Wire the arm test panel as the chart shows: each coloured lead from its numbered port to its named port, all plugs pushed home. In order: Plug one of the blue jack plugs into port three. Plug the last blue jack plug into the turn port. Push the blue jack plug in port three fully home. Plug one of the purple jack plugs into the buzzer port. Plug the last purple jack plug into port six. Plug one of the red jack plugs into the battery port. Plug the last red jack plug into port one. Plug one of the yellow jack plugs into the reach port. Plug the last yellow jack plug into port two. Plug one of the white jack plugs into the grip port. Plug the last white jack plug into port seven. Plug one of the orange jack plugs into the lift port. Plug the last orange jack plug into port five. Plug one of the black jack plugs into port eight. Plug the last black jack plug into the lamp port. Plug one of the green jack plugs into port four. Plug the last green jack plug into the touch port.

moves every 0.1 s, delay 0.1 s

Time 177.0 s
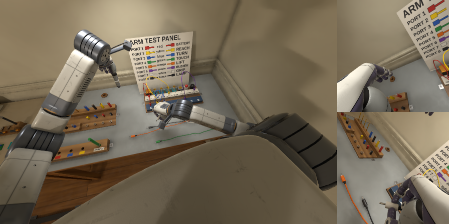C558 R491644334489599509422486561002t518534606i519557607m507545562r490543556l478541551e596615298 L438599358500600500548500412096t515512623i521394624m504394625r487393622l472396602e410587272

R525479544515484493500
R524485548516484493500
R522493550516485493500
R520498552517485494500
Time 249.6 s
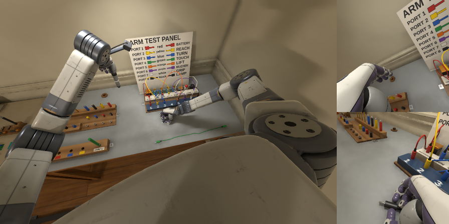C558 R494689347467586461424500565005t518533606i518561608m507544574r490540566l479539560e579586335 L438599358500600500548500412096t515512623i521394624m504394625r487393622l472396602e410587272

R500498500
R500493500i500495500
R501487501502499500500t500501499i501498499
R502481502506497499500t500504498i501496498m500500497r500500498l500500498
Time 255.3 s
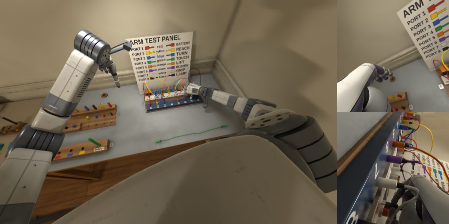C558 R539674415485551585401489489001t517534606i519557608m507544563r490543557l478542551e593604315 L438599358500600500548500412096t515512623i521394624m504394625r487393622l472396602e410587272

R500506499t504523485m499500500r499500500l501500500
R500508500l500501499
R500509500i505478484m500501499r500500499
R500511499
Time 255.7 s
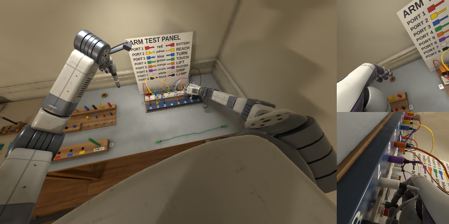C558 R539675415485551585401489489000t517535606i518557609m506544564r489543557l478542552e592604316 L437599358500600500548500412096t515512623i521394624m504394625r487393622l472396602e409587273

R499513499
R499515499
R500515500
R500513500
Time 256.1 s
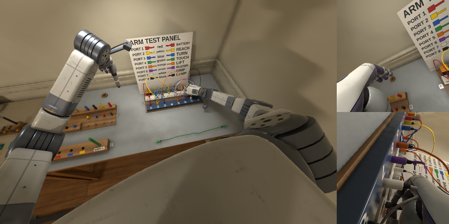C558 R539677415485551585401489489001t516536606i518557609m507545563r490543557l478542551e590605317 L438599358500600500548500412096t515512623i521394624m504394625r487393622l472396602e410587273

hold
R499510500
R499507499
R500504499
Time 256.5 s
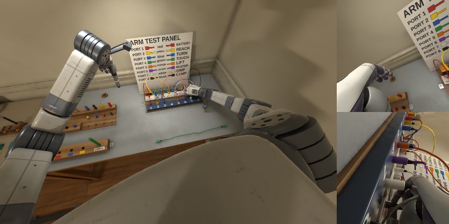C558 R539677415485552584401489489001t516536606i518557609m507545563r490543557l478542551e591605317 L438599358500600500548500412096t515512623i521394624m504394625r487393622l472396602e410587273

R500501499
R499500500
hold
Rt504523484i505477482r500501499
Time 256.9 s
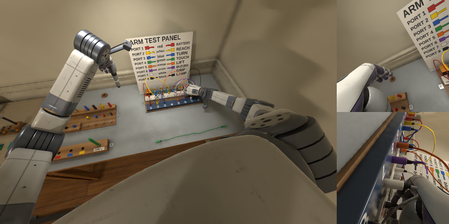C558 R539676414485552584401490489001t517535606i518557609m507545563r490543557l478542551e592604316 L438599358500600500548500412096t515512623i521394624m504394625r487393622l472396602e410587272

hold
hold
R501500493t503521486i504479484m500499500r500499500
R502498487t502511495i502490492m500499504r499500503l500500502
R504492479t501499500i499504497m500500507r500496506l501497505
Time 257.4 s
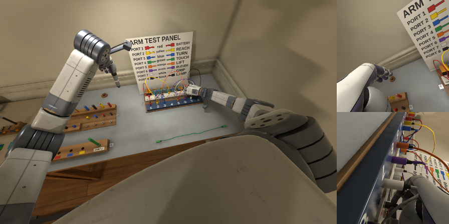C558 R539676413485552584401489489000t517536607i519557610m507545563r490543556l478542551e594604314 L438599358500600500548500412096t515512623i521394624m504394625r487393622l472396602e410587272

R506485471t501493500i499508498m500499509r500498508l501496506
R507474467t500489501i498510501m500499507l501498506
R507467467500501501500t500490501i499506501r500500504
R504465465496503503500t500497500
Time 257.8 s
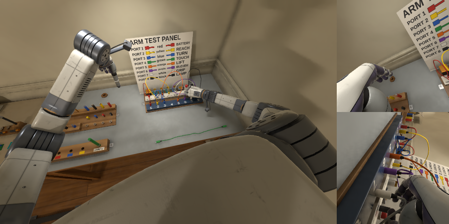C558 R542669403485551585401489489011t517529607i517565608m507543573r490541564l479539558e607599306 L437599358500600500548500412096t515512623i521394624m504394625r487393622l472396602e409587273

R499468460491506506500
R491475455484511510500t500502499
R484483451480515513500
R478490450477517515500
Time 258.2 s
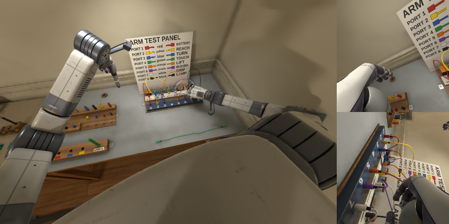C558 R541658386489563577402480503012t517528607i517566608m507543574r490540566l479539559e619593294 L438599358500600500548500412096t515512623i521394624m504394625r487393622l472396602e410587272

R475495451476517515500
R473499454476517515500
R472502454477516515500
R470504454477517515500
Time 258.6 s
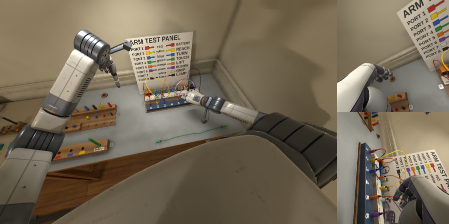C558 R531657366490583555412467534012t517528606i517566608m507543574r490540566l479539559e618602280 L438599358500600500548500412096t515512623i521394624m504394625r487393622l472396602e410587272

R470506455477517515500
R470509454476517515500
R470512455476516515500
R470514457476516515500
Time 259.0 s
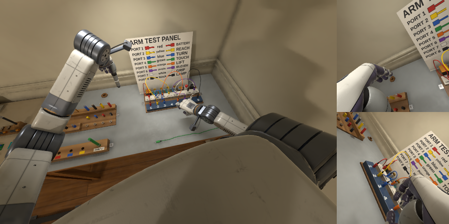C558 R520660346482594529430467564012t517528606i517566608m507543574r490540566l479539559e607616263 L438599358500600500548500412096t515512623i521394624m504394625r487393622l472396602e410587272

R470516457476517515500
R470519456476517515500
R472520458477516514500
R474522461478515513500
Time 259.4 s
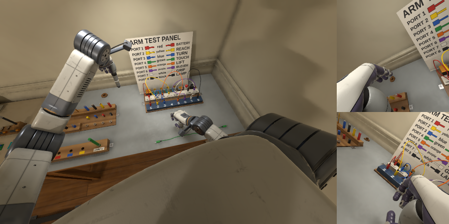C558 R508666328467594503453481586012t517528606i517566608m507543574r490540566l479539559e592625245 L438599358500600500548500412096t515512623i521394624m504394625r487393622l472396602e410587272

R477521466481513511500e473504470
R482518474486510509500e487500483
R487514481490508506500e497499493
R493508490494504504500e501500499
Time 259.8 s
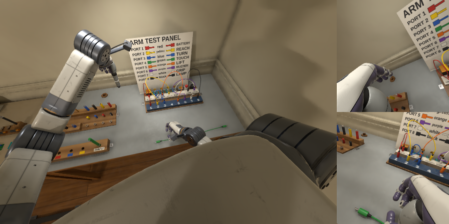C558 R499674314453587488470498595012t517528606i517566608m507543574r490540566l479539559e585626236 L438599358500600500548500412096t515512623i521394624m504394625r487393622l472396602e410587272

Re501500501
hold
hold
hold
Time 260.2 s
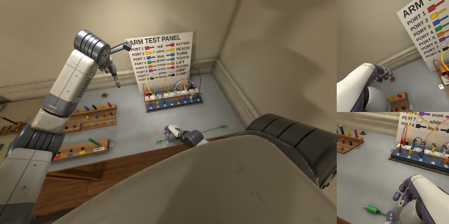C558 R498675313451586485473501596012t517528606i517566608m507543574r490540566l479539559e585626236 L438599358500600500548500412096t515512623i521394624m504394625r487393622l472396602e410587272

R496503499500501500500e496501499
R490506497500502500500e492503499
R482511495500503500500e487505498
R478514493e485506499
R479517493500502500500e486505500
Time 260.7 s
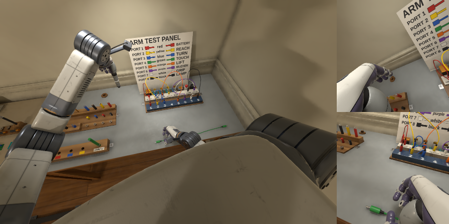C558 R493678311450586487475501597012t517528606i517566608m507543574r490540566l479539559e581627236 L438599358500600500548500412096t515512623i521394624m504394625r487393622l472396602e409587272

R483518494500502500500e490505503
R488517496e497504508
R494517498e502503511
R498514500e505502511
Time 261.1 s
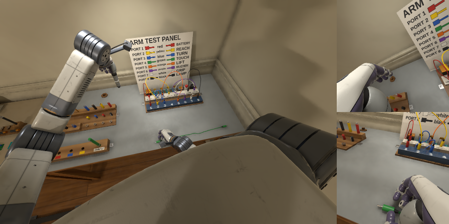C558 R487685309450586488477501597012t517528606i517566608m507543574r490540566l479539559e579629238 L438599358500600500548500412096t515512623i521394624m504394625r487393622l472396602e410587272

R499510500e504501509
R500506500e503500505
Re501500502
hold
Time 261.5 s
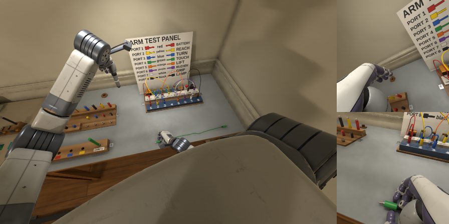C558 R486689309450586488477500597012t517528606i517566608m507543574r490540566l479539559e580629241 L438599358500600500548500412096t515512623i521394624m504394625r487393622l472396602e410587272

hold
hold
Rt500504500i501495500
hold
